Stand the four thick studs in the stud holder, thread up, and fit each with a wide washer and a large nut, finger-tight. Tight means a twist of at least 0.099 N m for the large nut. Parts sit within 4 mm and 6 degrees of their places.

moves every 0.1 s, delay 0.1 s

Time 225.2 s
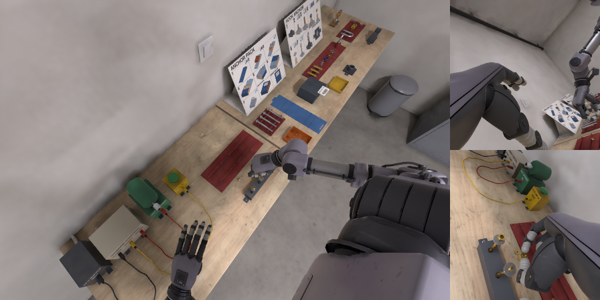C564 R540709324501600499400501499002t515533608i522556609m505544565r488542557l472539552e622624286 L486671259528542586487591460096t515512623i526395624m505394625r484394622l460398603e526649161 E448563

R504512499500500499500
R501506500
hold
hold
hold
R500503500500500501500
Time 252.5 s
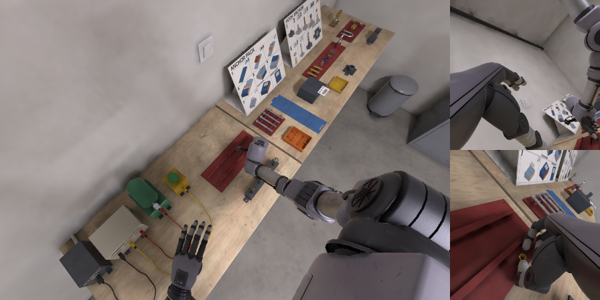C564 R540739370500600501535499594008t516529609i522562608m505544575r489540566l473537560e568652283 L486671259528542586487591460096t515512623i526395624m505394625r484394622l460398603e526648161 E448563

R500504498499508500500t500505498i500498499m500500497r500500497l500500497
R500504497498510500500t500501500i500501501m500500499r500500499l500500499
R500503497498510500500m500500501r500500501l500500501
R499500500499507500500t500498501
Rt500498501l500500501
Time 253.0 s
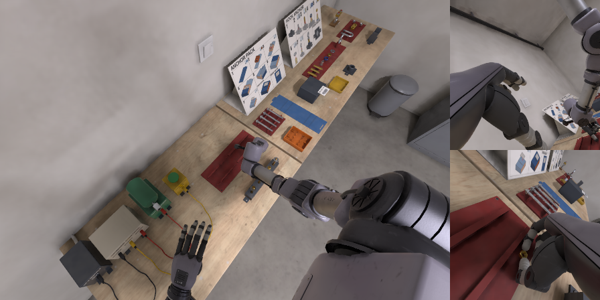C564 R540740369500600500548500588005t516532608i522561609m505544574r489540566l473537559e564652285 L486671259528542586487591460096t515512623i526395624m505394625r484394622l460398603e526648161 E448563

R500501500500500500500i500501501
Rt500498501
hold
Rt500501500i500499500
Rt500505500i500495500
R500501500
Ri500495500
Rt500500499i500499499
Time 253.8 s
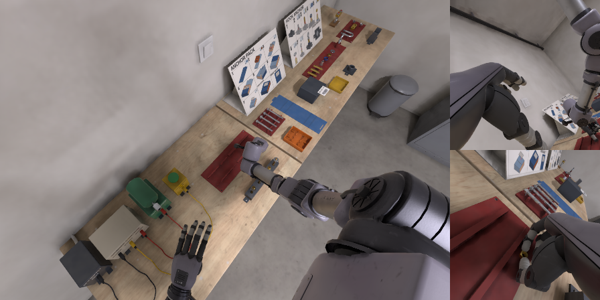C564 R540740369500600500549500587002t515534608i522559610m505544574r489540566l473537560e564652285 L486671259528542586487591460096t515512623i526395624m505394625r484394622l460398603e526648161 E448563

Rt501502498i500497498m500500497r500500497l500500498
hold
Rt501504499i500496499m500500497r500500497l500500497
Rm500500497r500500497
Rm500500497r500500497l500500498
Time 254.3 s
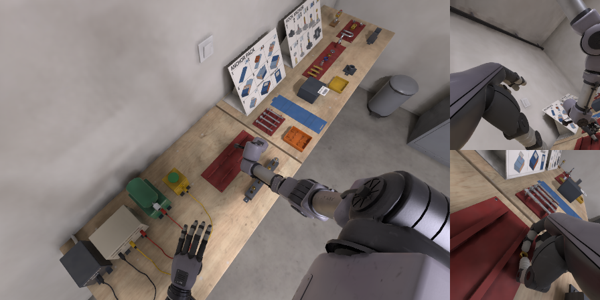C564 R540740369500600500549500587002t516534608i522558609m505544571r489540563l473537557e564652285 L486671259528542586487591460096t515512623i526395624m505394625r484394622l460398603e526648161 E448563

Rm500500497r500500497l500500498
R500500500
R500497499m500500497r500501498l500500498
R500493499
R500491500
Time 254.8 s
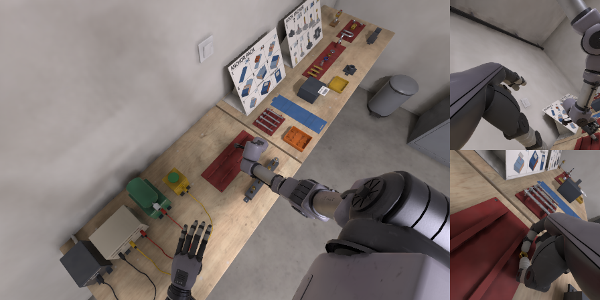C564 R540739369500600500549500587001t516534608i522558610m505544567r489540559l473537554e564652285 L486671259528542586487591460096t515512623i526395624m505394625r484394622l460398603e526648161 E448563

R499491501t500505499m500501498r500501498l500501499
R499495501
hold
Rt501504498i500495497r500501500l500501499
hold
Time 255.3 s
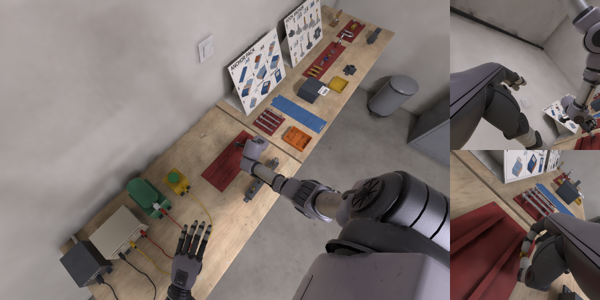C564 R540736369500600500549500587001t515535609i522558610m505545564r488542557l473538553e566652284 L486671259528542586487591460096t515512623i526395624m505394625r484394622l460398603e526648161 E448563

R500499500
R500495500500496500500
R501491499500491500500
R502485498500487500500
R502480498500483500500
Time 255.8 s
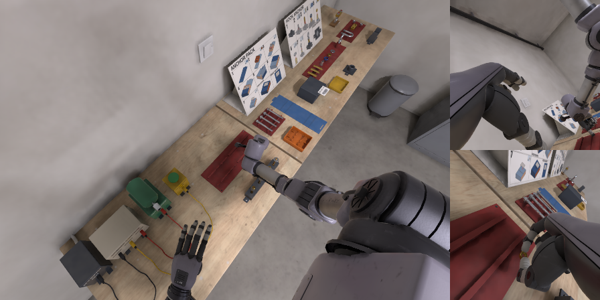C564 R540733369500600500541500591002t515535608i522558610m505545564r488542557l472539552e569652283 L486671259528542586487591460096t515512623i526395624m505394625r484394622l460398603e526648161 E448563

R503478498500481500500
R503479496500481500500
R504480495500482500500
R505481494500481501500
R507481492499481501500
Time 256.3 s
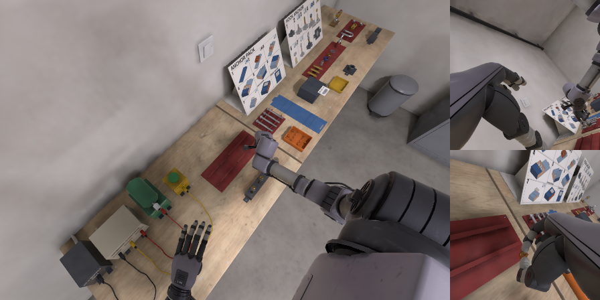C564 R542722367500600501507499600002t515535608i522558610m505545564r488543557l472539552e586650280 L486671259528542586487591460096t515512623i526395624m505394625r484394622l460398603e526648161 E448563

R508482491499481500500
R508482490500481500500
R509484489500482500500
R511486489500482500500
R512487488499481501500
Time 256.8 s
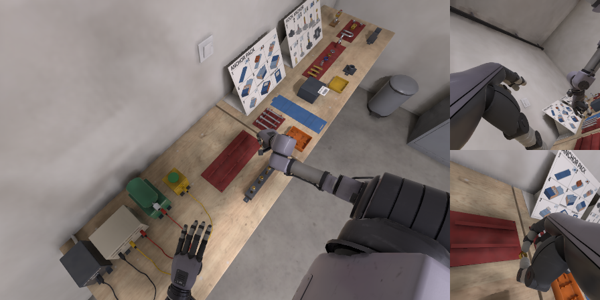C564 R546712361500600501472499596001t515535608i522557609m505545564r488543557l472539552e605640281 L486671259528542586487591460096t515512623i526395624m505394625r484394622l460398603e526649161 E448563

R513489487499481501500
R513492487500481500500
R514495486500481500500
R515497486499482501500
R516499486499481501500
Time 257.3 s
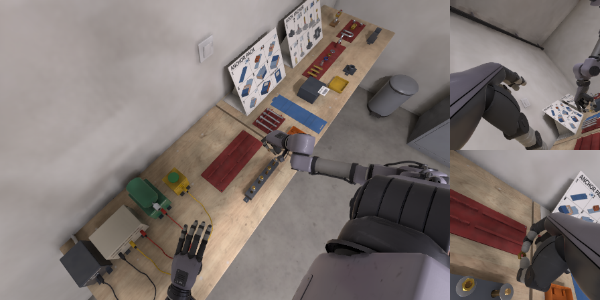C564 R554708354500600500439500580001t515535608i522557609m505545564r488543557l472539552e622624286 L486671259528542586487591460096t515512623i526395624m505394625r484394622l460398603e526648161 E448563

R516503486500481500500
R515508487500482500500
R512511489499482500500
R508511494499486500500
R503509499500491500500
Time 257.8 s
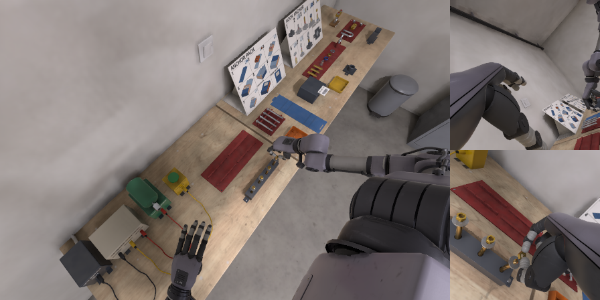C564 R561711347500600500416500554001t515535608i522557609m505545564r488543557l472539552e628612291 L486671259528542586487591460096t515512623i526395624m505394625r484394622l460398603e526648161 E448563

R500507499500495500500
R500504499
R501502500
hold
hold
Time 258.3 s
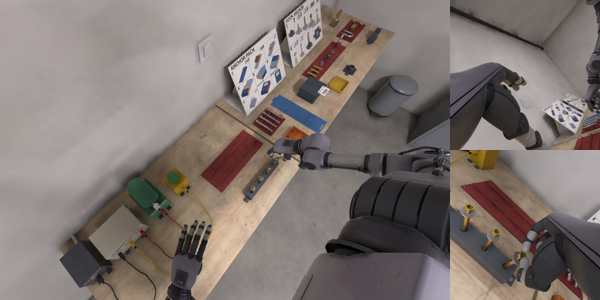C564 R562714347499600500413500549001t515535608i522556609m505545564r488543557l472539552e627613292 L486671259528542586487591460096t515512623i526395624m505394625r484394622l460398603e526648161 E448563

hold
R499500500500500494500
R498500501500500489500
R498500501500500488500
R499500501501500487500
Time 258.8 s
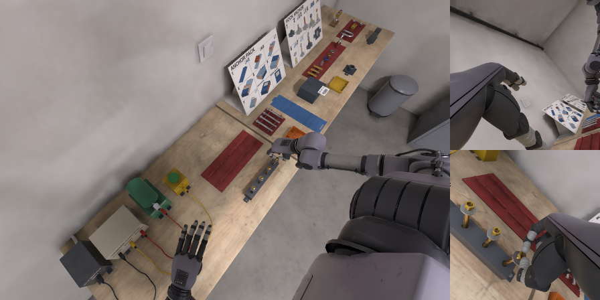C564 R562714347510600500413509549001t515535608i522556609m505545564r488543557l472539552e626615291 L486671259528543586487591460096t515512623i526395624m505394625r484394622l460398603e526648161 E448563

R498500501501500487500t501505498i500497499
R497501501500500488500
R499501501500500493500
R500500500
hold
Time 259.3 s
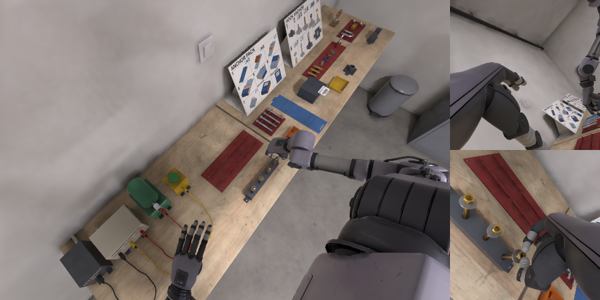C564 R562714348528596501416524549001t515535608i522557609m505545564r488543557l472539552e622622289 L486671259528543586487591460096t515512623i526395624m505394625r484394622l460398603e526648161 E448563

hold
R500500500501500498500
R500501500501500497500
R499502500501501498500
R500502500
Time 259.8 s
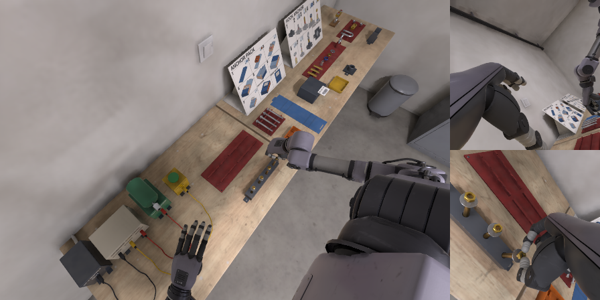C564 R562714348530595502417526549000t515535608i522557609m505545564r488543557l472539552e621623288 L486671259528543586487591460096t515512623i526395624m505394625r484394622l460398603e526648161 E448563

R500501500500501500500
hold
hold
hold
R501501500500508500500
R501501500500516500500
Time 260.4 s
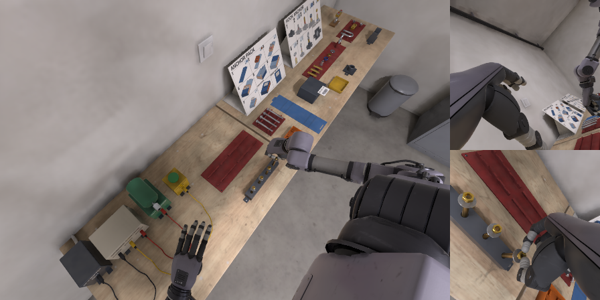C564 R562714348531595502418526551000t515535608i522557609m505545564r488543557l472539552e621624287 L486671259528542586487591460096t515512623i526395624m505394625r484394622l460398603e526648161 E448563

R501501500500518500500
R501502500500518500500
R501502500500519500500
R501501499500519500500
R502501499500518499500
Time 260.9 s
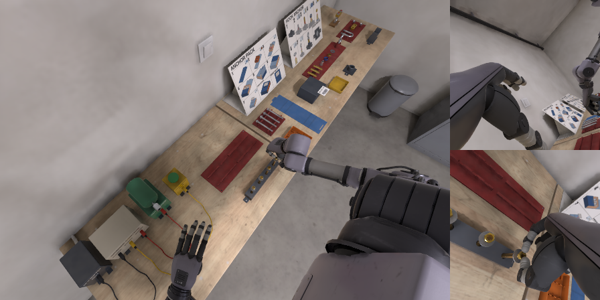C564 R562714348529595491438526574001t515535608i522556609m505545564r488543557l472539552e619628284 L486671259528542586487591460096t515512623i526395624m505394625r484394622l460398603e526648161 E448563

R502501499500518499500
R501501499501519500500
R501502499501519500500
R501502499500518500500
R501501500500517500500
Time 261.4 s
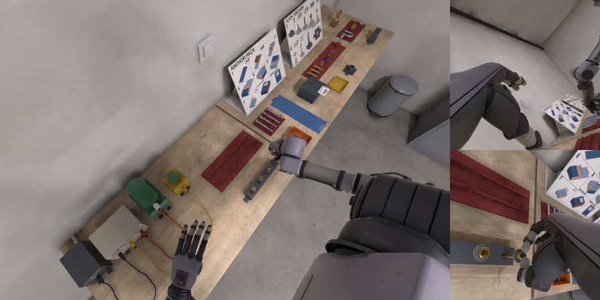C564 R563714347525595483467525591001t515535608i522556609m505545564r488543557l472539552e615633281 L486671259528542586487591460096t515512623i526395624m505394625r484394622l460398603e526648161 E448563

R501501500500511499500
hold
R500501499500501500500
hold
hold
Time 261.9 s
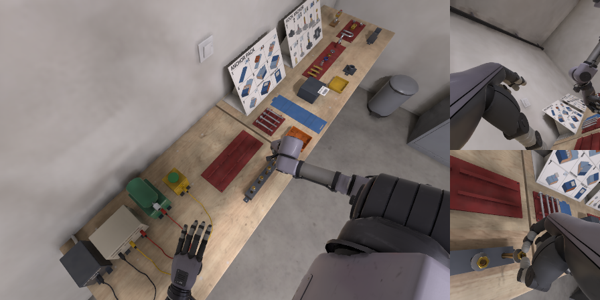C564 R563714347522595479483525595001t515535608i522557609m505545564r488543557l472539552e613635280 L486671259528542586487591460096t515512623i526395624m505394625r484394622l460398603e526648161 E448563

Rt502504498i500498500
Rt501501499i500499500
Rt500499500i500501500
hold
Rt500499500i500502500
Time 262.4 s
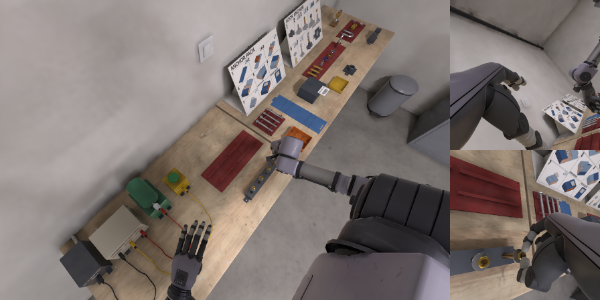C564 R563714347522595479483525595001t515534608i522557609m505545564r488543557l472539552e613635280 L486671259528542586487591460096t515512623i526395624m505394625r484394622l460398603e526648161 E448563

Rt500498500
Rt500496500i500503500
Rt500493500i501507500m500499503r500499502l500499502
Rm500499505r500499505l500499504
Rm500500506r500499505l500499505
Rm500500506r500499505l500499505
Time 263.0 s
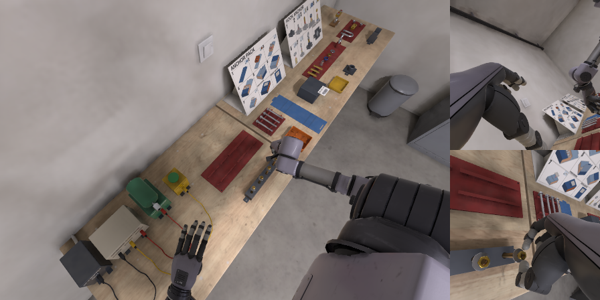C564 R563715347522595479483525595011t515528608i522564609m505544567r488542559l473538554e613635280 L486671259528542586487591460096t515512623i526395624m505394625r484394622l460398603e526648161 E448563

Rt501500500m500500505r500499504
hold
hold
Rr500500501
R500497501
R500493501
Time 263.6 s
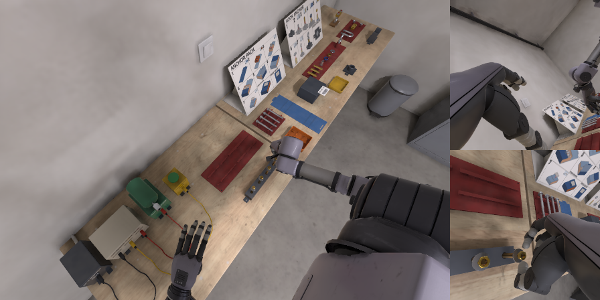C564 R563715347522595479483525595013t516527608i523565609m505544574r489540565l473537559e613635280 L486671259528542586487591460096t515512623i526395624m505394625r484394622l460398603e526648161 E448563

R500489500
R500488499
R501492500
hold
hold
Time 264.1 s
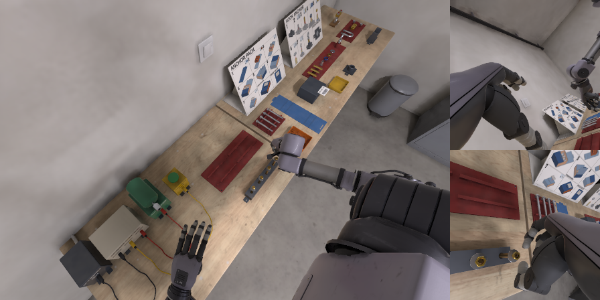C564 R563710347522595479483525595012t516527608i523565609m505544574r489540566l473537559e616631283 L486671259528542586487591460096t515512623i526395624m505394625r484394622l460398603e526648161 E448563

hold
R497490500500498501500
R493479498501495502500
R484470496502492504500
R474466494502491505500
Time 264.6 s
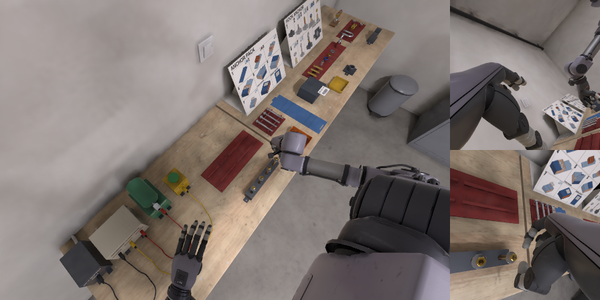C564 R560704346521596481477524595012t516527608i523565609m505544574r489540566l473537559e619627285 L486671259528542586487591460096t515512623i526395624m505394625r484394622l460398603e526648161 E448563

R468468493503491505500
R465472493503490505500
R463474493502490505500
R461474494502490506500
R460475494503490506500
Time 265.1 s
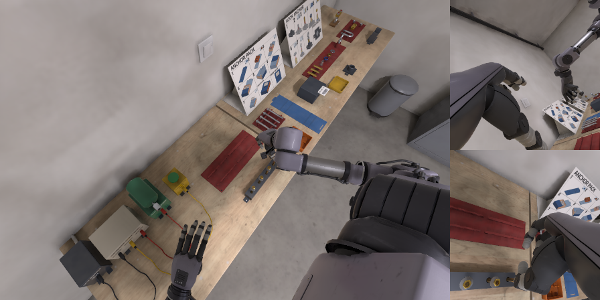C564 R542687343514598489458516590012t516527608i523565609m505544574r489540566l473537559e619626288 L486671259528542586487591460096t515512623i526395624m505394625r484394622l460398603e526648161 E448563

R460476493503490505500
R458477492503490505500
R458478493503490505500
R460478493503490505500
R462477494503491505500
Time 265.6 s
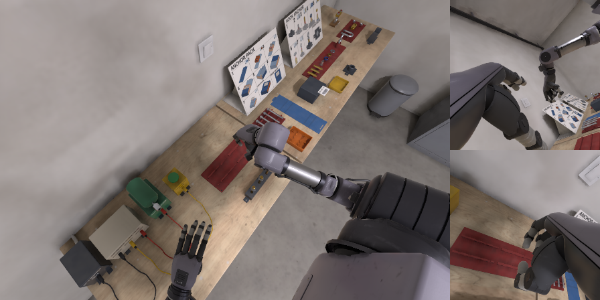C564 R519674339505600497441505580012t516527608i523565609m505544574r489540566l473537559e601643280 L486671259528543586487591460096t515512623i526395624m505394625r484394622l460398603e527648161 E448563

R471481495502493504500
R482487497501495503500
R492494499
hold
hold
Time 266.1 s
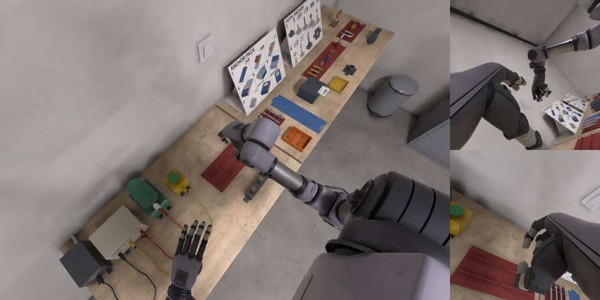C564 R507667337500600500433500574012t516527608i523565609m505544574r489540566l473537559e585651276 L486671259528542586487591460096t515512623i526395624m505394625r484394622l460398603e526648161 E448563

hold
hold
B498498502
B496495505
B493491509
B490488513
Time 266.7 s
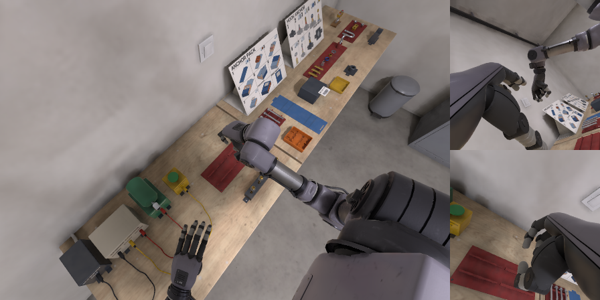C564 R506661336500600500433500575012t516527608i523565609m505544574r489540566l473537559e583645275 L485665258528542586487591460096t515512623i526395624m505394625r484394622l460398603e524642160 E448563

B486485517
B483481520
B481478523
R501499500 B479474527
B476472529
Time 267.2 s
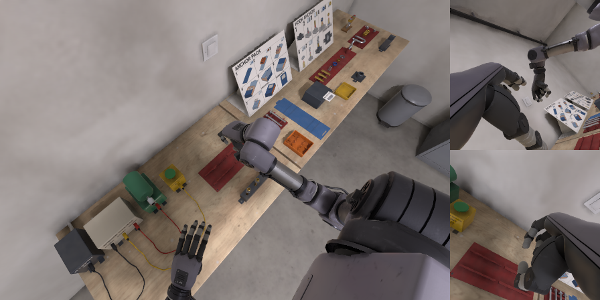C563 R503665340500600500432500574012t516527608i523565609m505544574r489540566l473537559e580649279 L482669261527542587488591459096t515512623i526395624m505394625r484394622l460398603e522646164 E448563

B473468533
B471466536
B469462540
B468460542
B465458544
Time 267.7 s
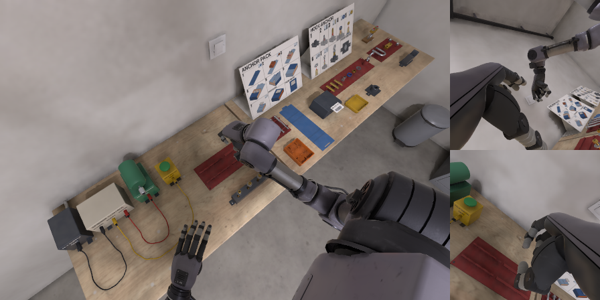C563 R507664337500600500433500574012t516527608i523565609m505544574r489540566l473537559e583649274 L486669259528543586487591460096t515512623i526395624m505394625r484394622l460398603e523646161 E448563

B463456546
B462453549
B460450552
B459449553
B457447555
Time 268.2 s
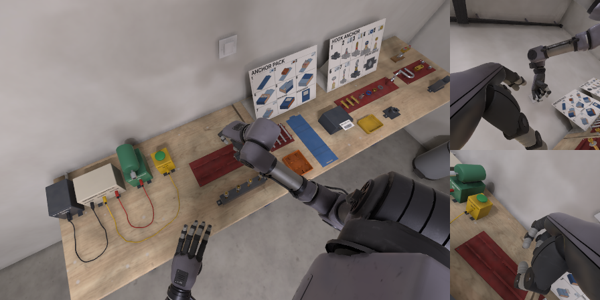C563 R509662340500600500432500573012t516527608i523565609m505544574r489540566l473537559e585646279 L489666262526542587488591459096t515512623i526395624m505394625r484394622l460398603e527644164 E448563

B457447555
B455445558
B454442560
B455443558
B453441560
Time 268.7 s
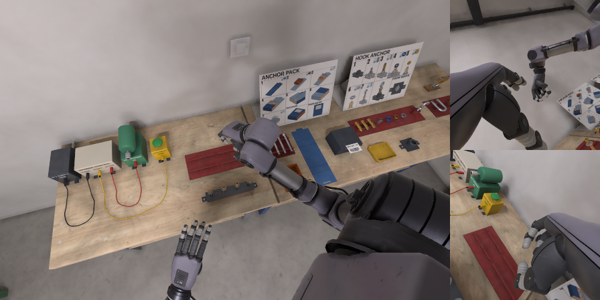C563 R506662338500600500432500574012t516527608i523565609m505544574r489540566l473537559e581646276 L486666260527543587488590459096t515512623i526395624m505394625r484394622l460398603e522643162 E448563

B453442560
B453442561
B454441561
B454441560
B454442559
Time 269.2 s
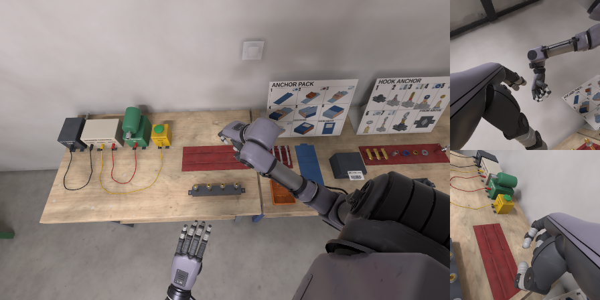C563 R504669338500600500432500574012t516527608i523565609m505544574r489540566l473537559e579654275 L483673259527543586487591459096t515512623i526395624m505394625r484394622l460398603e520651162 E448563

B455445557
B456445558
B457447555
B457447555
B459449553
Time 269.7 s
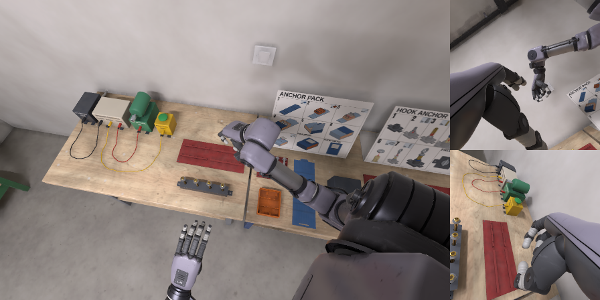C562 R507662339500600500432500573012t516527608i523565609m505544574r489540566l473537559e582647277 L486666261526542587488591459096t515512623i526395624m505394625r484394622l460398603e524644163 E448563

B461451551
B463454548
B464456546
B466459543
B467461541
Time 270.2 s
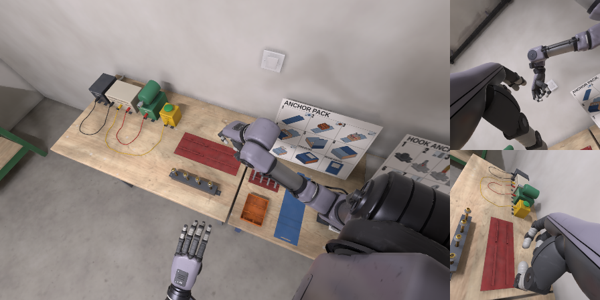C563 R505663339500600500433500574012t516527608i523565609m505544574r489540566l473537559e581647277 L484667261527542586487591459096t515512623i526395624m505394625r484394622l460398603e522645163 E448563

B469463539
B471466536
B474470532
R499500500 B477473529
B480476525
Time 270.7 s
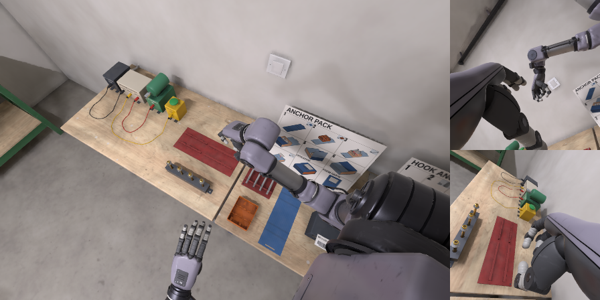C563 R507666340500600500434500575012t516527608i523565609m505544574r489540566l473537559e583650278 L486670262528542586487591460096t515512623i526395624m505394625r484394622l460398603e523648164 E448563

B482478523
B485483519
B488486515
B491490511
B493493508
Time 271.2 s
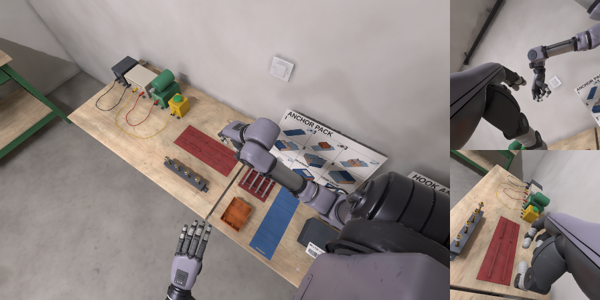C563 R503664336500600500433500574012t516527608i523565609m505544574r489540566l473537559e580648275 L482668258527542586487591460096t515512623i526395624m505394625r484394622l460398603e522646160 E448563

B496496504
hold
hold
hold
hold
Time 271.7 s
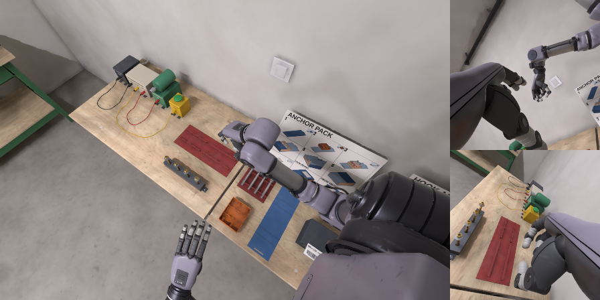C562 R504664341500600500434500575012t516527608i523565609m505544574r489540566l473537559e581648279 L482668263528542586487591460096t515512623i526395624m505394625r484394622l460398603e522645165 E448563

hold
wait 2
Lr501508501l500501501
Lr503538496l504520506
Lr505563470l511551498
Lr504554450l512562471
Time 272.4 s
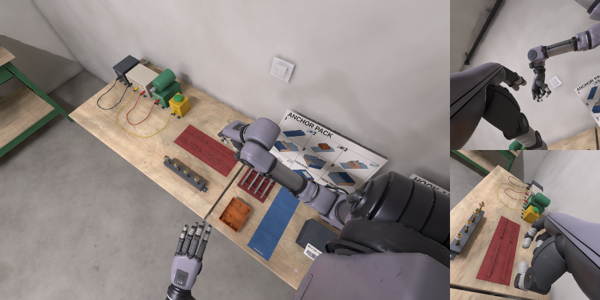C562 R504664341500600500434500575012t516527608i523565609m505544574r489540566l473537559e581648279 L482668263528542586487591460096t515512623i526395624m505394625r486418622l463409608e522645165 E448563

Lr502529453l508542452
Lr500505472l503516461
hold
Lr500499495l500500495
R497498501500498500500 L497502502499500499500t500497501i500503501m500503500r500500498l500499497
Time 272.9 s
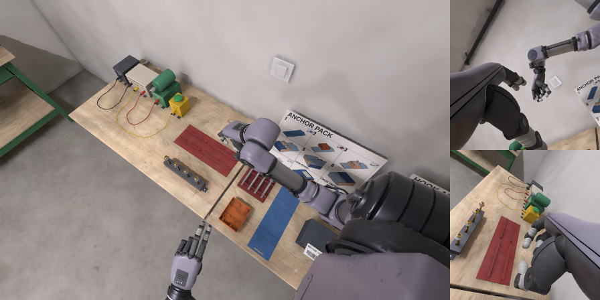C562 R504664341500600500434500575012t516527608i523565609m505544574r489540566l473537559e581648279 L482668263528542586487591460096t515512623i526395624m505394625r489460568l473464563e522645165 E448563

R492495502500495500500 L492506506497501496500t500493501i499507501m500507500
R486491505500491500500 L484510512494502493500t500490501i499510501m500510500
R480487507500486500500 L476514518492503490500t500489501i499510500m500511500
R476485508500484500500 L470515521491502488500t500490500i499510500m500511500
R474485508500484500500 L467514521490501487500t500489500i499510500m500511500
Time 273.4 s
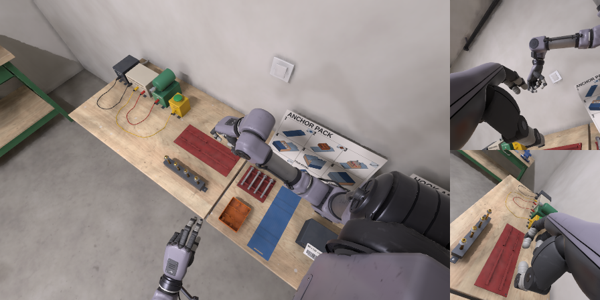C562 R497659343500600500422500563012t516527608i523565609m505544574r489540566l473537559e576648285 L474673269537546581497587451080t515501625i525407626m505405625r489460566l473463560e514649169 E448563

R475486507500484500500 L467513520490501488500t500489500i499510500m500511500
R476485506500483500500 L466510520490501488500t500489500i499510500m500511500
R475485506500483500500 L466506522490500487500t500489500i499511500m500511500
R474485506500483501500 L465505524490499487500t500490500i499510500m500510500
R475486506499484501500 L465502525491499488500t500492500i500505500m500505500
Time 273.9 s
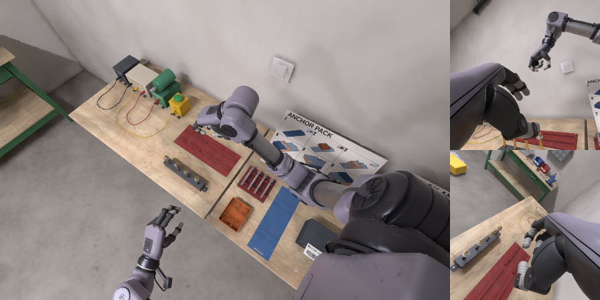C562 R483651347500600500406500535012t516527608i523565609m505544574r489540566l473537559e561646296 L456679280551549571516575436047t515485625i523423626m505422625r489460566l473463560e494653180 E448563

R476486506499484500500 L466499526491499488500t500498500i500503500m500504500
R474485505500484500500 L466495528491498487500t500501500i500502500m500501500
R474486504500484500500 L468492528491497487500t500495499i500505499m500504499r500500499l500500499
R474486504500484500500 L469488528492497486500t500498500i500501500m500501500r500499500
R474486503500484500500 L470485530493497486500r500500501
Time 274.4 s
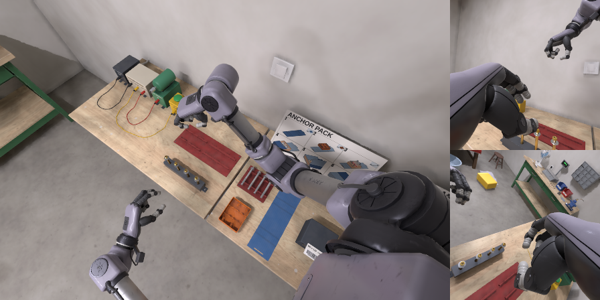C562 R469643350500600500400500504012t516527608i523565609m505544574r489540566l473537559e543641305 L438676295561546564535557426035t515479624i523429625m505429625r489460566l473463559e476650194 E448563

R474487502500484500500 L472483531493497487500i500498500r500500501
R473487502500484500500 L475480532494498487500m500499500l500500501
R472487503500484501500 L477478533494498486500
R473487502500484501500 L479477533494498486500
R473487501500484500500 L482475532494498487500
